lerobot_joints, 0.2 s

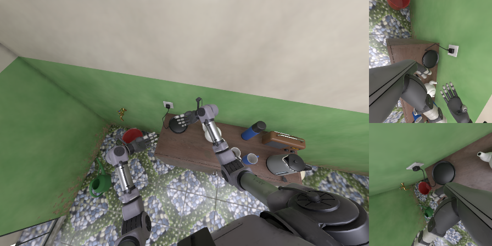R joints 14 2 90 44 -79 92, 557 -121 1156, 21 97 -14, 31 -21 -93, 96, tips 15 -12 123, 26 105 124, 5 106 125, -16 106 122, -40 102 103. L joints 9 -1 93 54 -81 87, 508 58 1163, 9 -99 6, -33 2 94, 96, tips 15 12 123, 26 -105 124, 5 -106 125, -16 -106 122, -40 -102 103. Torso joints 776. Base. Head -23 66. Camera 215 -23 1866, 38 -16 -91, -39 -92 0
{"right_j1.pos": 14.0, "right_j2.pos": 2.4, "right_j3.pos": 89.8, "right_j4.pos": 43.6, "right_j5.pos": -79.3, "right_j6.pos": 92.0, "right_grip.pos": 100, "right_thumb_x.pos": 15.0, "right_thumb_y.pos": -12.0, "right_thumb_z.pos": 123.1, "right_index_x.pos": 25.9, "right_index_y.pos": 105.4, "right_index_z.pos": 124.4, "right_middle_x.pos": 5.0, "right_middle_y.pos": 106.3, "right_middle_z.pos": 125.3, "right_ring_x.pos": -16.1, "right_ring_y.pos": 106.2, "right_ring_z.pos": 121.7, "right_little_x.pos": -39.7, "right_little_y.pos": 102.0, "right_little_z.pos": 103.2, "left_j1.pos": 8.8, "left_j2.pos": -1.0, "left_j3.pos": 93.0, "left_j4.pos": 53.8, "left_j5.pos": -80.8, "left_j6.pos": 87.3, "left_grip.pos": 100, "left_thumb_x.pos": 15.1, "left_thumb_y.pos": 12.0, "left_thumb_z.pos": 123.1, "left_index_x.pos": 25.9, "left_index_y.pos": -105.5, "left_index_z.pos": 124.4, "left_middle_x.pos": 5.0, "left_middle_y.pos": -106.3, "left_middle_z.pos": 125.3, "left_ring_x.pos": -16.1, "left_ring_y.pos": -106.3, "left_ring_z.pos": 121.7, "left_little_x.pos": -39.7, "left_little_y.pos": -102.1, "left_little_z.pos": 103.2, "t1.pos": 776.0, "forward.pos": 0.0, "left.pos": 0.0, "turn_left.pos": 0.0, "pan.pos": -23.0, "tilt.pos": 65.9}

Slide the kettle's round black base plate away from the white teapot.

{"right_j1.pos": 14.0, "right_j2.pos": 2.4, "right_j3.pos": 89.8, "right_j4.pos": 43.7, "right_j5.pos": -79.3, "right_j6.pos": 92.0, "right_grip.pos": 100, "right_thumb_x.pos": 15.0, "right_thumb_y.pos": -12.0, "right_thumb_z.pos": 123.1, "right_index_x.pos": 25.9, "right_index_y.pos": 105.4, "right_index_z.pos": 124.4, "right_middle_x.pos": 5.0, "right_middle_y.pos": 106.3, "right_middle_z.pos": 125.3, "right_ring_x.pos": -16.1, "right_ring_y.pos": 106.2, "right_ring_z.pos": 121.8, "right_little_x.pos": -39.7, "right_little_y.pos": 102.0, "right_little_z.pos": 103.2, "left_j1.pos": 8.7, "left_j2.pos": -1.1, "left_j3.pos": 93.1, "left_j4.pos": 53.7, "left_j5.pos": -80.8, "left_j6.pos": 87.4, "left_grip.pos": 100, "left_thumb_x.pos": 15.0, "left_thumb_y.pos": 11.9, "left_thumb_z.pos": 123.1, "left_index_x.pos": 25.9, "left_index_y.pos": -105.4, "left_index_z.pos": 124.4, "left_middle_x.pos": 5.0, "left_middle_y.pos": -106.2, "left_middle_z.pos": 125.3, "left_ring_x.pos": -16.1, "left_ring_y.pos": -106.3, "left_ring_z.pos": 121.7, "left_little_x.pos": -39.7, "left_little_y.pos": -102.0, "left_little_z.pos": 103.2, "t1.pos": 776.0, "forward.pos": 22.1, "left.pos": 24.2, "turn_left.pos": -5.4, "pan.pos": -23.1, "tilt.pos": 65.9}
